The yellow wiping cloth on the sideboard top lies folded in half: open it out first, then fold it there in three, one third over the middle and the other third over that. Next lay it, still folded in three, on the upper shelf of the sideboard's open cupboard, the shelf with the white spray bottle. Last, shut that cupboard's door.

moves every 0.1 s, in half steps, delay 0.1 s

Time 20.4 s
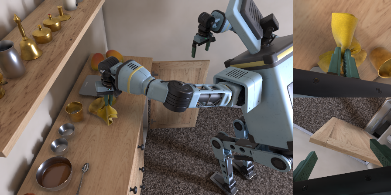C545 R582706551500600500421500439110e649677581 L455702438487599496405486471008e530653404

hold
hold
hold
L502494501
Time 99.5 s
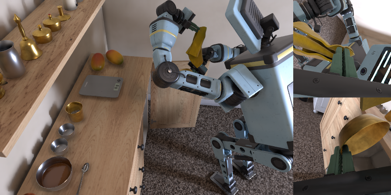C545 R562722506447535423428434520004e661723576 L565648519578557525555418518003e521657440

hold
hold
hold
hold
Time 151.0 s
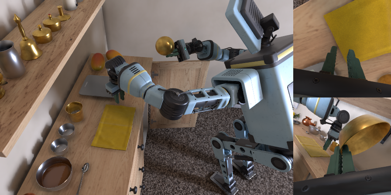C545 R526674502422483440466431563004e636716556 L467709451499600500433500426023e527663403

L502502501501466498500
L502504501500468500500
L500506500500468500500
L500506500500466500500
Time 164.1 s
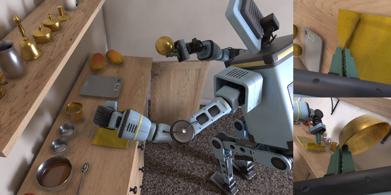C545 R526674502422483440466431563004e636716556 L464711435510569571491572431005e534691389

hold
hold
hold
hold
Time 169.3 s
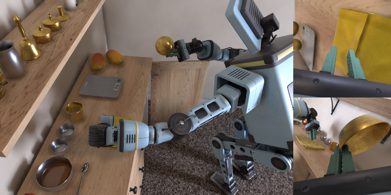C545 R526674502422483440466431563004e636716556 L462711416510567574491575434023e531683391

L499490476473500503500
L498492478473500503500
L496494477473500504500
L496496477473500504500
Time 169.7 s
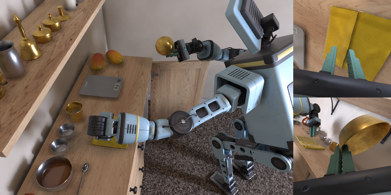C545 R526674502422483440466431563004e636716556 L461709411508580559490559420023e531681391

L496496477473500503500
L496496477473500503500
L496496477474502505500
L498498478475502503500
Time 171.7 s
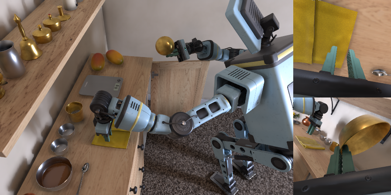C545 R526674502422483440466431563004e636716556 L459712397500600500486500401023e532684391

L500530496
L499528497
L501524498
L501520498
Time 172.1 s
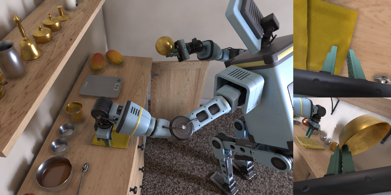C545 R526674502422483440466431563004e636716556 L459718396500600500486500401023e532687390

L500518500
L500512500
L500508500
hold
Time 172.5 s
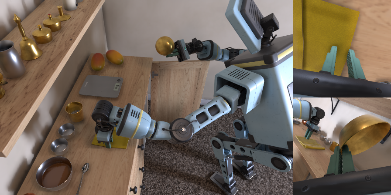C545 R526674502422483440466431563004e636716556 L459722396500600500486500401023e533689390

hold
L500502500500500500492
hold
hold
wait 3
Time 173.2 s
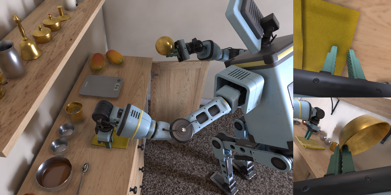C545 R526674502422483440466431563004e636716556 L459722396500600500486500401015e533690390

hold
hold
L499502497500500500494
Le501494496
L500502500
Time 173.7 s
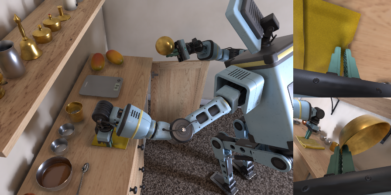C545 R526674502422483440466431563004e636716556 L459722396500600501486501401008e533689390

hold
hold
hold
L500502500500500500495
hold
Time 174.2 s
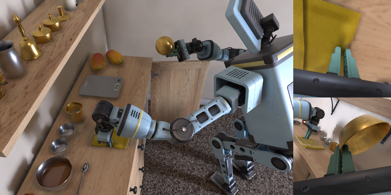C545 R526674502422483440466430563004e636716556 L459722396500600500486500401008e533689389

hold
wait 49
L498498499
L497492501
L499490504
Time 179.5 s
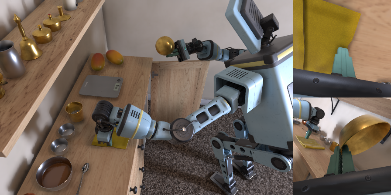C545 R526674502422483440466431563004e636716556 L459722396500600501486501401000e533689390

L500490504
hold
hold
hold
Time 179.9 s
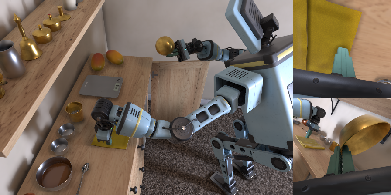C545 R526674502422483440466431563004e636716556 L459720396500600500486500401000e532687390

L501500503500500500538
L502498505
L502500507
L500502506
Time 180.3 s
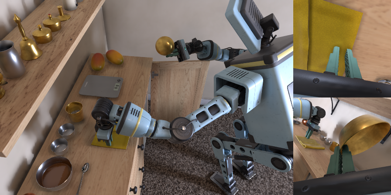C545 R526674502422483440466431563004e636716556 L459720397500600500486500401021e533688390

hold
hold
hold
L500506500
L500512500
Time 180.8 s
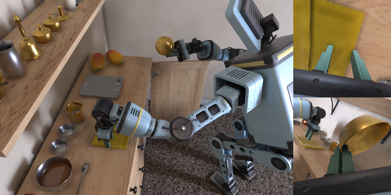C545 R526674502422483440466431563004e636716556 L459720398500600500486500401038e533688390

L500514500
L500510500
hold
hold
L500506500500500500493
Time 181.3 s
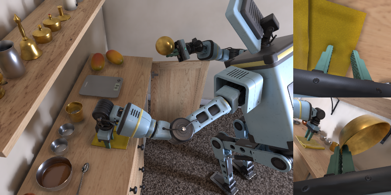C545 R526674502422483440466430563004e636716556 L459722398500600500486500401038e533689390

hold
hold
hold
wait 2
L501504498498500499493
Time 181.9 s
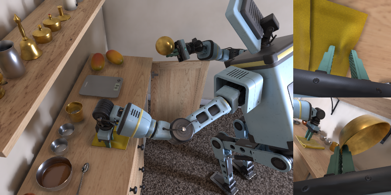C545 R526674502422483440466431563004e636716556 L459722398499600501486500401031e533689390

hold
hold
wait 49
L500506500500500500493
hold
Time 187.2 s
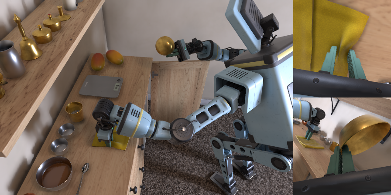C545 R526674502422483440466431563004e636716556 L459722398500600500486500401024e533689389

hold
hold
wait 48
L501506498501500498493
hold
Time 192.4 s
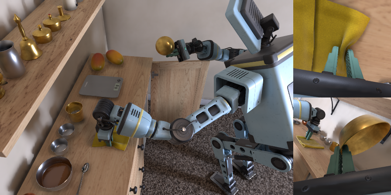C545 R526674502422483440466431563004e636716556 L459722398500600500486500401014e533689390

hold
L498504499500500500497
hold
hold
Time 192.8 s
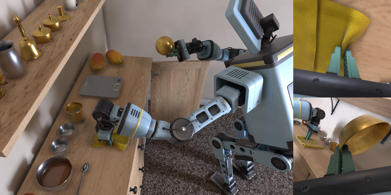C545 R526674502422483440466430563004e636716556 L459722398500600500486500401009e533689390

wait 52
L501500498497500501500
L501496498494500500500
L500492500491500501500
L497488501489500502500
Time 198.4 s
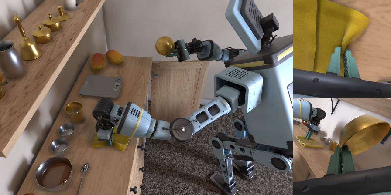C545 R526674502422483440466431563004e636716556 L459721398500600497486497401009e533689390

L499488502487500501500
L500488500482500502500
L501488503479500505500
L500488504477500504500
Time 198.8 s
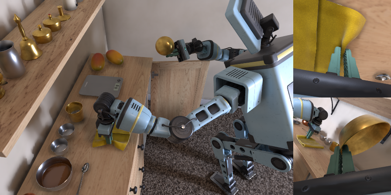C545 R526674502422483440466431563004e636716556 L459718398497599483486483402009e532687390

L500488506475500503500
L502486507473500503500
L503486510473500503500
L502486511473500504500
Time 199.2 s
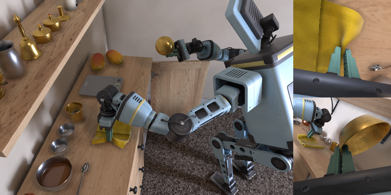C545 R526674502422483440466431563004e636716556 L459716399495594467487467407009e532684391

L503488514473500504500
L503488514473500503500
L504490517475500503500
L504490519477500504500
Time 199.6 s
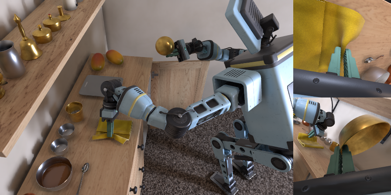C545 R526674502422483440466431563004e636716556 L460713403492584446488446417009e530678393

L504492519477500504500
L503494520478500502500
L503494520478500502500
L502494518481500504500
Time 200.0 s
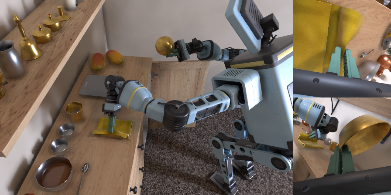C545 R526674502422483440466431563004e636716556 L461711407490573432490432428008e528672398

L502498511489500502500
hold
hold
hold
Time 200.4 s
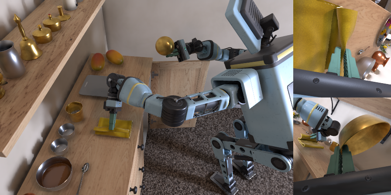C545 R526674502422483440466431563004e636716556 L461711409490569429490428431008e527670400

hold
hold
hold
L500500506494498500500
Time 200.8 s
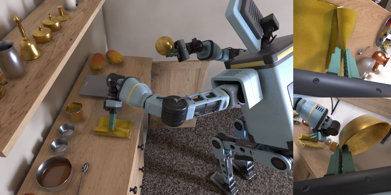C545 R526674502422483440466431563004e636716556 L461711409490569429490428431008e527670400

L501502513487498501500
L502504518484500502500
L504504519484502502500
L502504518484500502500
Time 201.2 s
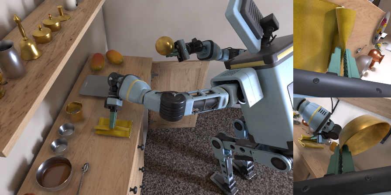C545 R526674502422483440466431563004e636716556 L461712412489561422491421440008e525666405

L502504518484500502500e491480535
L502506518487500501500e491478535
L502506516491500501500e492484531
L501508513493500502500e494488528
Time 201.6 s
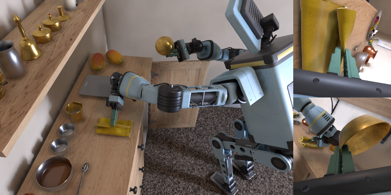C545 R526674502422483440466430563004e636716556 L462713415488553416493415447008e523663411

L500506511e496490522
L500502506497500501500e498492512
L501500503
hold
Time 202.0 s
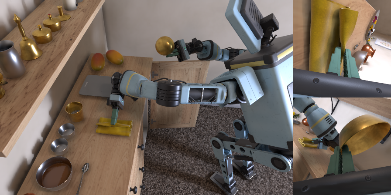C545 R526674502422483440466430563004e636716556 L462714417488550414493413450008e523661416

hold
hold
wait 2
L500500500500500500518
hold
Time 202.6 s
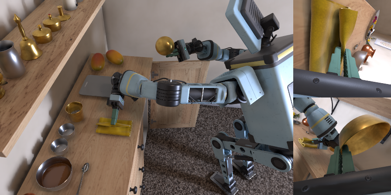C545 R526674502422483440466431563004e636716556 L462714417488550414493413450008e523661416

hold
hold
hold
hold
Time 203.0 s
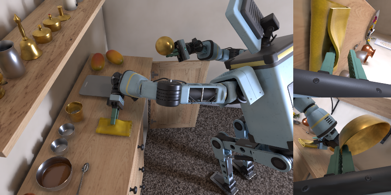C545 R526674502422483440466431563004e636716556 L462714417488550414493413450026e523661416

hold
L501498503
L502496505e502492505
L503494510503500499500e503486508
L502492511504500500500e504484506
L501490513507500498500e502484505
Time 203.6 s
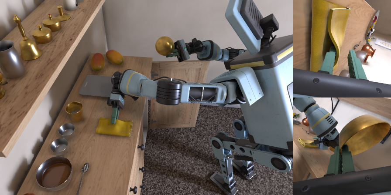C545 R526674502422483440466431563004e636716556 L462713419488551415493414449026e523659417

L502490516510500497500e503484503
L503486520513500499500e507478503
L506484524518500498500e510474502
L507480526522500498500e511472498
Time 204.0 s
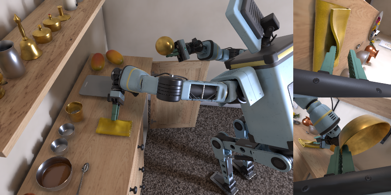C545 R526674502422483440466431564004e636716556 L463710423489558420492419442026e524654418

L508478524525500497500e513470494
L508480523525500497500e512472492
L507480520523500496500e511482487
L511480517520500497500
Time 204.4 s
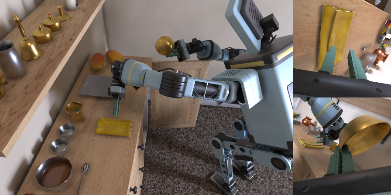C545 R526674502422483440466430563004e636716556 L465706428490572431490431429026e527648416

L516482515520500497500
L518482515523500496500e513492473
L519482512523500496500e516486476
L520482510520500497500e516488474
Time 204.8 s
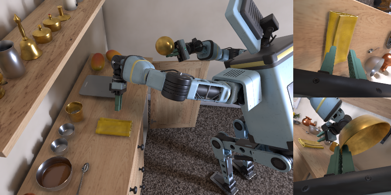C545 R526674502422483440466430563004e636716556 L467702431492581442489442419026e529648411

L519482507518500498500e514492475
L511488504511498498500e508494486
Le501496496
hold
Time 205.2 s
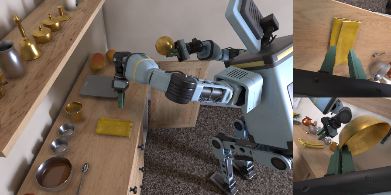C545 R526674502422483440466430563004e636716556 L471699433493588453488453413026e532646407

L500502500
L502500501
R503502499508498501500 L507496503
R506508500516496502500 L515492506e510488497
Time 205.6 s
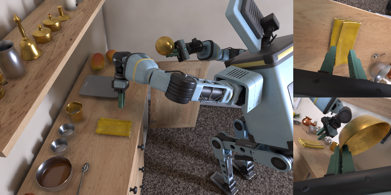C545 R526674502422483439466430563004e636715556 L471699433494588453488453413026e532645406

R508512501523496502500 L521490506503500499500e513480499
R508512501523496502500 L521488506e514480497
R509510499525496503500 L523490507504498500500e512484496
R506514500525494503500 L524490509505498498500e513484494
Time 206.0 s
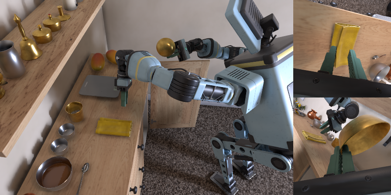C545 R528677502424492435466420550004e636713560 L476697434494589455488454412026e535641406

R506514502527494502500 L526490510506498496500e513480499
R507514503527494502500 L525490512506496496500e512482496
R508516501529496503500 L527490513508496497500
R508514501529494503500 L527488513508496497500
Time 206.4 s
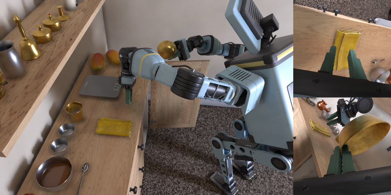C545 R529680502427505432465411531004e637708562 L481695437497591459489459410026e537638404

R510516502529494503500 L528490511508496495500
R509516504529494503500 L529490513510496495500
R510516502531494503500 L530492516511496494500e503512482
R510516502531494503500 L532490517511496494500e500514483
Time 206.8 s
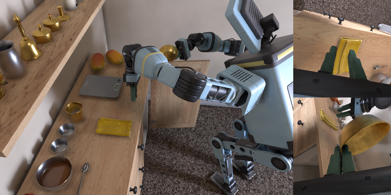C545 R531684503430519431467406508004e637703565 L488692439501594465490466407026e539639401

R509518504533494502500 L531492519511496494500
R509518504533494502500 L533492519513494494500
R511516504533494502500 L533492519513494494500
R509516504533494504500 L533494521514494492500
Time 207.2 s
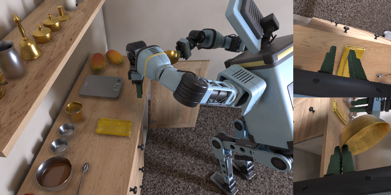C545 R533687503432532434468406486004e637698567 L494691443506596473492473404026e539641398

R509516505533492504500 L532494523514494492500
R509516505532492501500 L534494524514494492500
R509516505532494501500 L536494524516494493500
R509516504533494502500 L536496524516494493500
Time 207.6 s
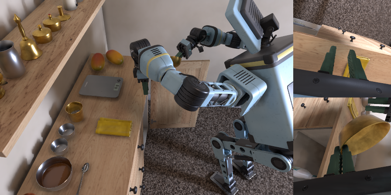C545 R536691505435548441472413459004e636690568 L502689448512598485496485401026e540643394

R509514504533494504500 L535498526516494493500
R509514505531494503500 L536498529516494493500
R510516508531494503500 L542498531516494493500
R510516506531494503500 L545500532516494491500
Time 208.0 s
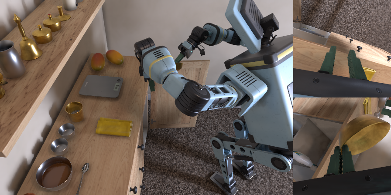C545 R537695506436560452477425438004e636684569 L510688454517598497500497400026e541646391

R509514505531494503500 L547500535516494491500
R506514507530494501500 L546498537514494492500
R508512507527494502500 L548498538514494492500
R509512505527494502500 L545498539516494493500
